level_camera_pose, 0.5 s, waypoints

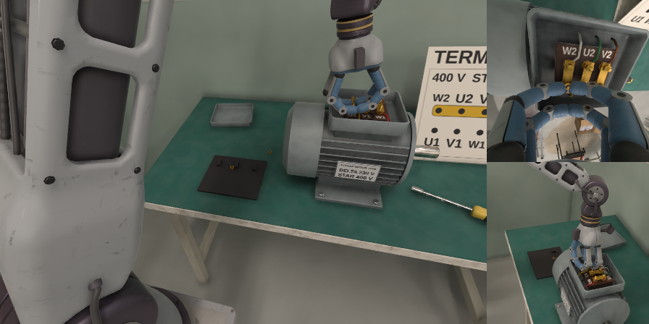R 215 305 472, 17 97 -16, 98 -19 -11, 4, tips 19 -10 131, 18 10 132, -18 6 130, -18 -6 130. Base. Camera 535, -5 68 73, 100 7 0
R554576368517597484598481489004t500500500i500500500m500500500r500500500 B500500500

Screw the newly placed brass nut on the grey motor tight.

R552577369510597479587481454000t500503499i500493496m500496499r500503498
